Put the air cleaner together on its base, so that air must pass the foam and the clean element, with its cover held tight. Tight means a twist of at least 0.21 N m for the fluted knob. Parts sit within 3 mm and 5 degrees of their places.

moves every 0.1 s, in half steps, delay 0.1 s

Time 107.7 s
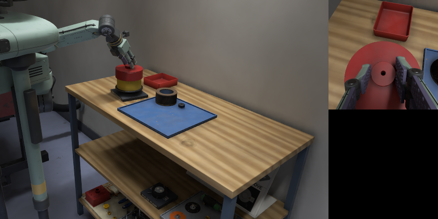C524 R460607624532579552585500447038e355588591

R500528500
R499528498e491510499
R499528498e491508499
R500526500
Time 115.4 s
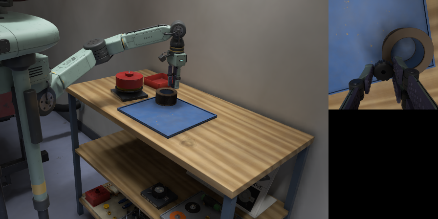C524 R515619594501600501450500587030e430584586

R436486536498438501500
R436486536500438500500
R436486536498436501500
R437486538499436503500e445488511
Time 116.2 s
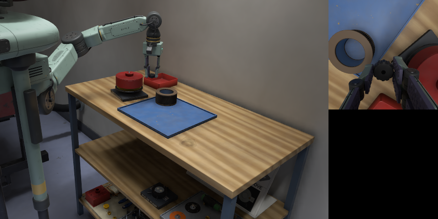C524 R488613610501600500401501514030e405580594

R437486538501436502500e449486501
R436486536500438500500e449486499
R436486536498438501500e448488497
R438486535498440501500e451484494
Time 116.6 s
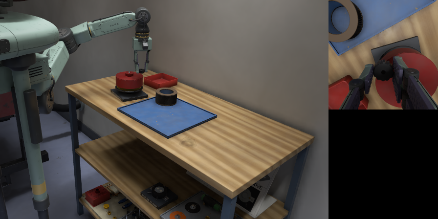C524 R475610617500600500405501469030e393577594

R439486537501440502500e455486493
R447490530501448502500e461490493
R454490527500454500500
R467492520500466500500
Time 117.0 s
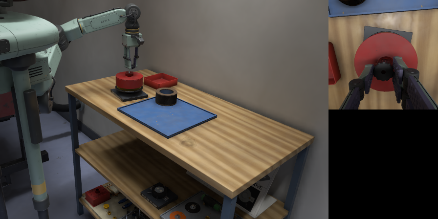C524 R463607624500600500425500433030e384575593

R475494513500478500500
R482496509501484502500
R486498507500486500500
hold
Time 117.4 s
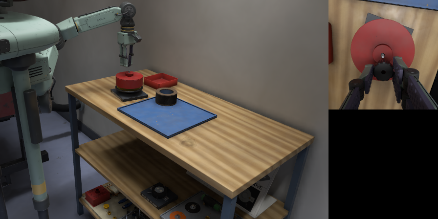C524 R458606627500600500438500422030e380574592

R497500503
hold
hold
R508504493
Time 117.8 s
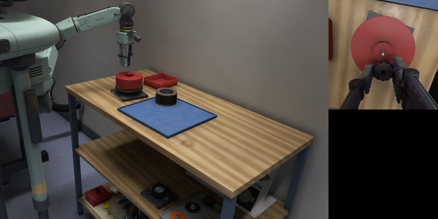C524 R457606627500600500439500421030e379574592

R517510488
R519512487
R514510491
R509514495
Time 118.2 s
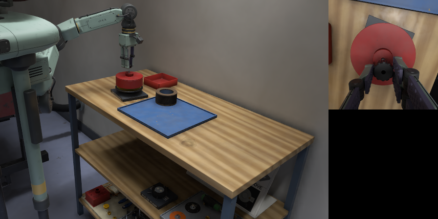C524 R460608625500600500439500421030e380575593

R504518499
R500522500
R500518500e494502500
R500510500
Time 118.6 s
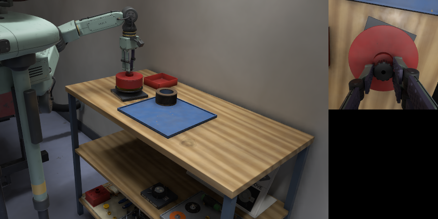C524 R461612625500600500439500421030e380576593

hold
hold
R500504500500544500500
R500504500500588500500
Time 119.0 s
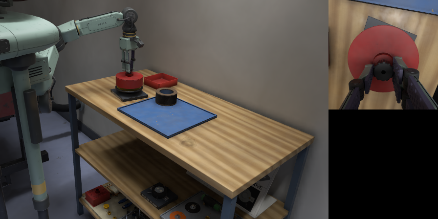C524 R461612625500600500437500422030e380576593

R500504500500608500500e501520508
R500504500500610500500
R500504500500610500500
R500504500500612500500e498504501
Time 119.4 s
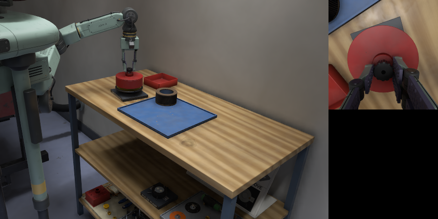C524 R461612625500600500403500477030e381580595

R497504499500608500500e494488496
R498504501500612500500
R498504501500612500500e502516506
R498504501500612500500e497498499
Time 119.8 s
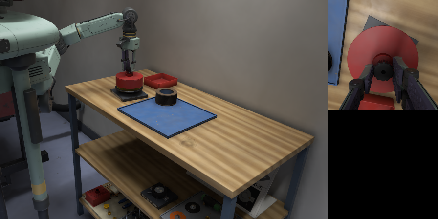C524 R461612625500600500421500562030e381581595

R498504501500610500500e494490496
R498504501500610500500
R498504501501610502500e500500500
R498504501501608502500e499490496
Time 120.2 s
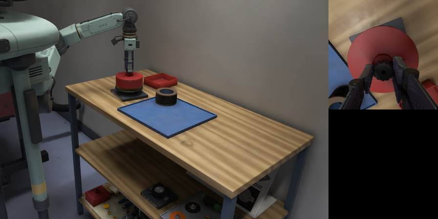C524 R461612625500600500489500599030e381581595

R496504501500612500500
R497504503500610500500e502514506
R499504503501612502500e497494497
R499504503503612501500e497490497
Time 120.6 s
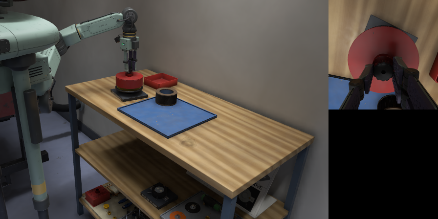C524 R461612624500600500563500578030e381581595

R499504503500610500500
R499502503500608500500e501510504
R499502503500612500500e497492497
R499502503502610499500e497492497
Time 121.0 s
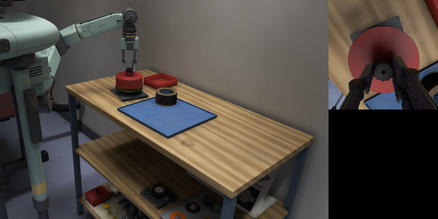C524 R461612624500600500598500519030e381581595

R499502503502610499500
R499502503500610500500e505518507
R501502502500610500500
R501502502500604500500e501504502
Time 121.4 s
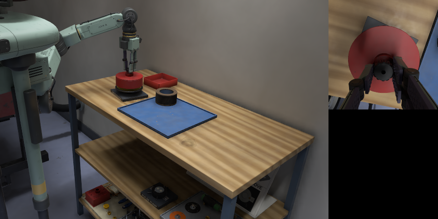C524 R461612625500600500576500435030e381582595

R501502502500566500500
hold
R501502502500504500500
hold
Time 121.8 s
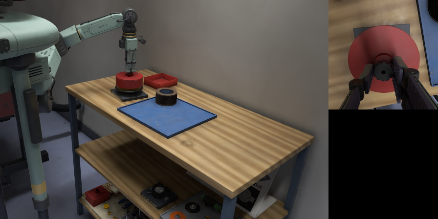C524 R461612625500600500546500411030e381583596

R501502502500500500514
R501502502500494500508
R500502500500482500500
R500500500500442500500e496486495
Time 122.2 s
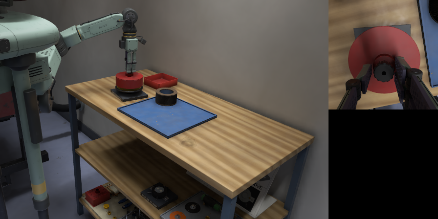C524 R461613625500600500548500412038e381583596

R500500500500400500500
R500498500502380499500e492476490
R500500500500376500500
R500500500500376500500e496474489
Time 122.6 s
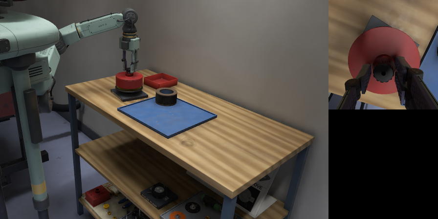C524 R461613625500600500589500454038e381580595

R500500500500374500500
R500498500500374500500e495470487
R500500500500374500500
R500500500500376500500e497470486
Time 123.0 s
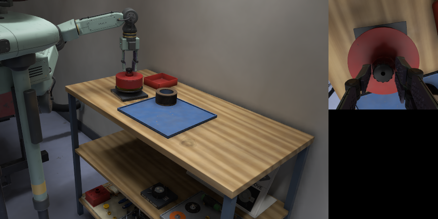C524 R461613625500600500587500550038e380575592

R500500500500374500500e497484492
R500498500502374499500
R500500500500374500500e497500499
R500500500500376500500e498506501
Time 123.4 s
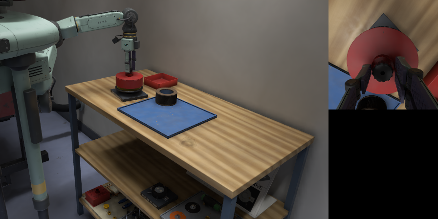C524 R461613625500600500514500599038e380570591

R500500500500374500500
R502500499500376500500e498504501
R502500499500376500500
R500502500500378500500e501504502
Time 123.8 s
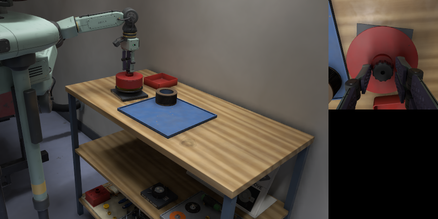C524 R461612625500600500431500572038e380571591

R500500500500376500500
R500500500500376500500e497500499
R500500500502376499500e498502501
R500500500502374499500
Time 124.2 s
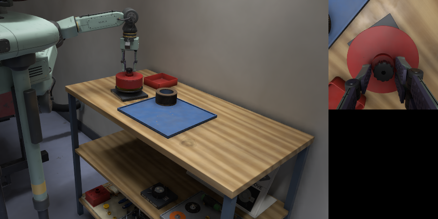C524 R461613625500600500400500491038e380570591

R500500500500376500500e498504501
R500498500499374498500
R500500500499378498500e499506503
R500500500500376500500
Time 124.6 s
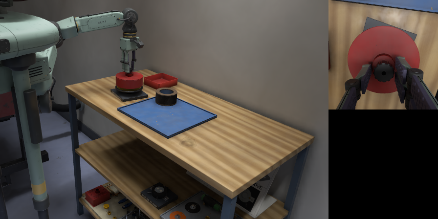C524 R461613625500600500445500417038e380571591

R500502500500384500500
R500500500500424500500
R500500500500470500500
hold
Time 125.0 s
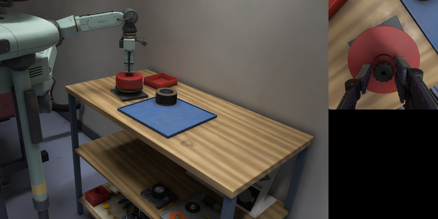C524 R461613625500600500508500400038e380569590

hold
R500500500500506500483
R500500500500518500500
R500500500500554500500
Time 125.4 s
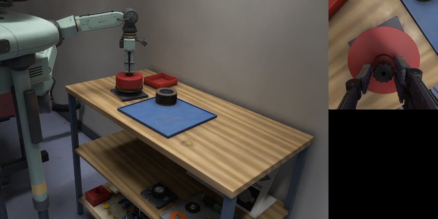C524 R461613625500600500506500400034e380569590

R500500500500592500500e499518509
R500500500500612500500
R500500500500614500500
R501500502500616500500e502524510
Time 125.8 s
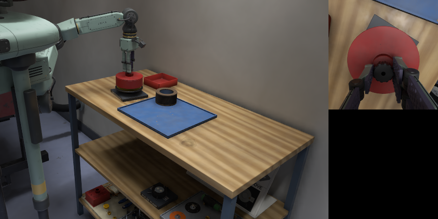C524 R461613625500600500453500411030e380573592

R501500502500614500500
R501500502500616500500e503520508
R501498502500616500500
R501498502500614500500e505518507
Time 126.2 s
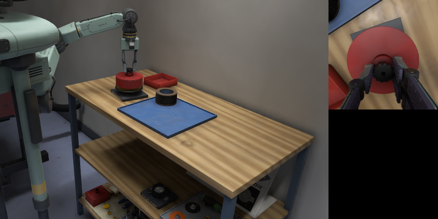C524 R461613624500600500403500476030e380578594

R501498502500614500500
R501498502500614500500e499496498
R501498502500614500500e499490496
R501498502502616499500
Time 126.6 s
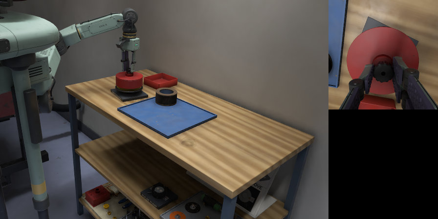C524 R461613625500600500422500563030e381581595

R501498502502618499500e500500500
R503498501500616500500e501488496
R503498501500614500500
R503498501500614500500e503504501
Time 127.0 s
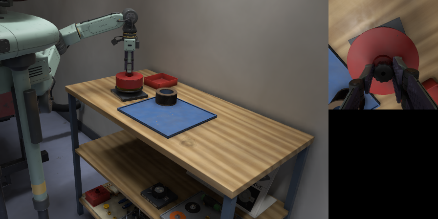C524 R461613625499600500485500599030e381580595

R503498501499614498500e496490495
R503498501499616498500e497492497
R503498501500616500500
R503498501500616500500e503502501
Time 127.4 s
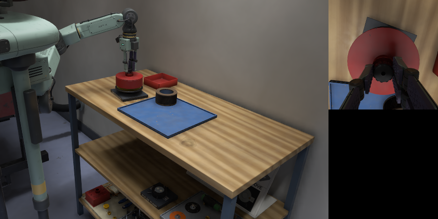C524 R461613625500600500570500571030e381580595

R502498499500618500500e499490496
R502498499500614500500
R502498499500616500500e503504501
R502498499500614500500e499490496
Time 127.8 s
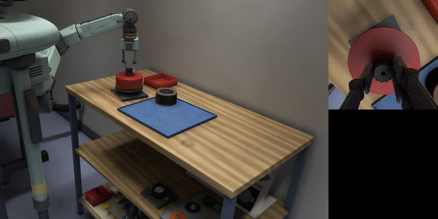C524 R461613625500600500600500494030e381581595

R502498499500614500500e499492498
R500498500500616500500
R500498500500610500500e506514506
R500498500500570500500
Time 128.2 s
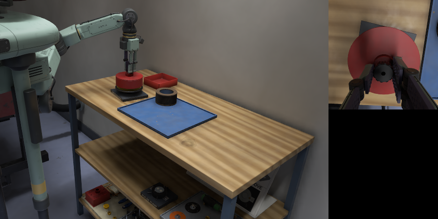C524 R461613625500600500563500422030e381582595

R500498500500526500500
hold
hold
R500498500500494500515
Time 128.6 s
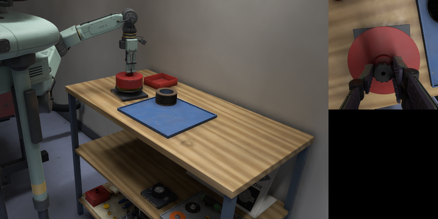C524 R461613625500600500545500411030e381583596

R500498500500480500508
R500498500500440500500e501490497
R500500500500400500500e495482493
R500500500500382500500
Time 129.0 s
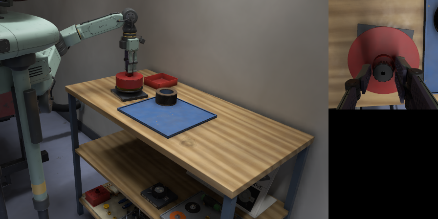C524 R461613625500600500570500428038e381582596

R500500500500380500500e497476491
R500502500500374500500
R500500500500374500500e496472489
R500500500499376498500
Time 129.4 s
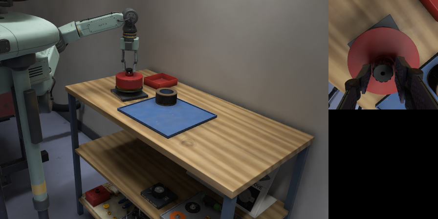C524 R461613625500600500600500509038e380577594

R500498500499376498500e495472487
R500500500500376500500
R498498501500378500500
R500500500500376500500e499494498
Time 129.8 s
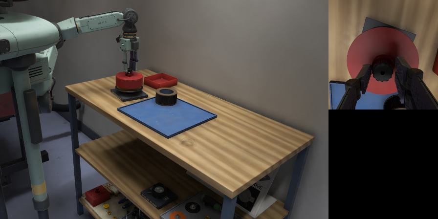C524 R461613625500600500555500583038e380572591

R500500500500376500500
R502500499500374500500e503502501
R500500500500374500500
R500500500499376498500e498504501
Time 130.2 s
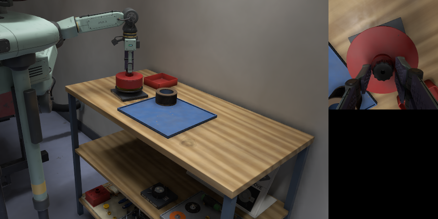C524 R461613625500600500470500595038e380571591

R500500500500374500500
R499500498500378500500e500500500
R500500500500376500500e499502503
R498500501500378500500
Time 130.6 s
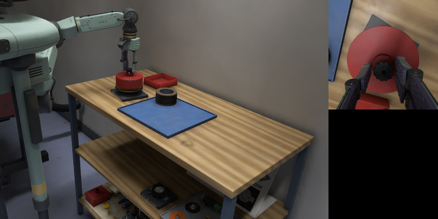C524 R461613625500600500406500535038e380571591

R500500500500378500500e500502500
R500500500500376500500
R500500500500376500500e499506503
R500498500500376500500
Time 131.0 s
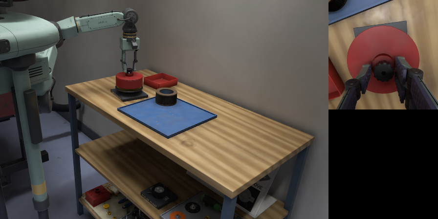C524 R461613625500600500414500449038e380571591

R500500500500376500500
R500500500502376499500
R500500500502384499500e499494496
R500500500500426500500
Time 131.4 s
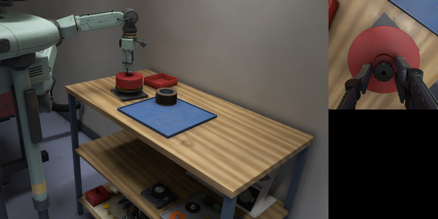C524 R461613625500600501486500401038e380569590

R500502500500470500500
R500500500500494500500
hold
hold
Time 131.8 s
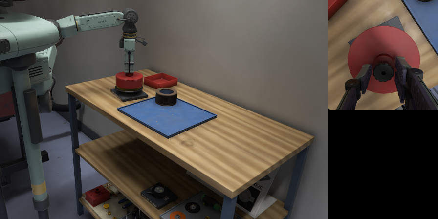C524 R461613625500600500509500400038e380569590

R500500500500506500483
R500500500500518500500
R500500500500554500500
R502500499500592500500
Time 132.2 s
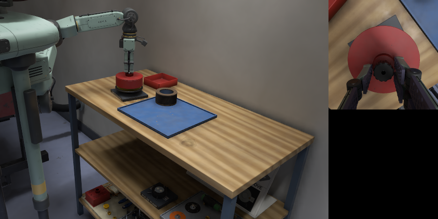C524 R461613625500600500499500400031e380569590

R500500500500610500500e502524512
R500500500500614500500
R500500500500616500500e502522510
R500500500500616500500
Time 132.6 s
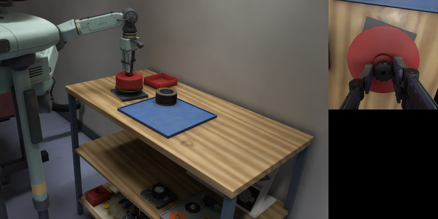C524 R461613625500600500436500423030e380575593

R500500500500618500500e503522509
R501500502500616500500
R501500502500614500500e505518507
R501500502500616500500
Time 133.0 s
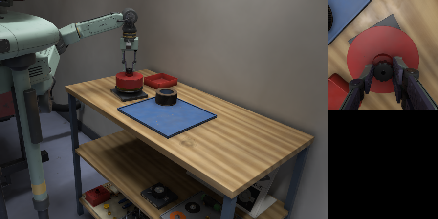C524 R461613625500600500400500507030e380580595

R500500500500614500500e502496499
R501500502500616500500e499490496
R501500502501616502500
R501500502501616502500e502500499
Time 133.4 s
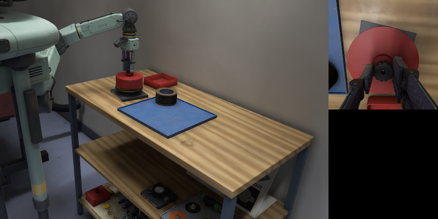C524 R461613625500600500437500578030e381580595

R501500502500616500500e499490496
R501500502502616499500
R501500502500616500500e501506502
R501500502500616500500e499490496
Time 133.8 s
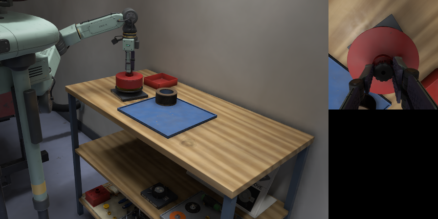C524 R461613625500600500516500599030e381581595

R501500502502616499500e497492497
R501500502500614500500
R501500502500614500500e499496498
R501500502500616500500e499488496
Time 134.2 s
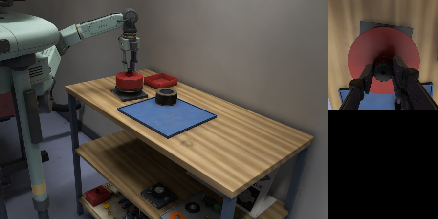C524 R461613625500600500584500554030e381581595

R501500502500614500500
R501500502500616500500e501510504
R501500502500614500500e497494497
R501500502500618500500e497494497
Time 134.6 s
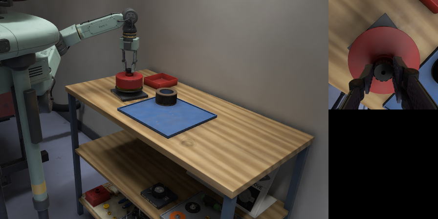C524 R461613625500600500599500485030e381582595

R501500502500614500500
R501500502500608500500e504514505
R503500501500568500500
R501500502500528500500
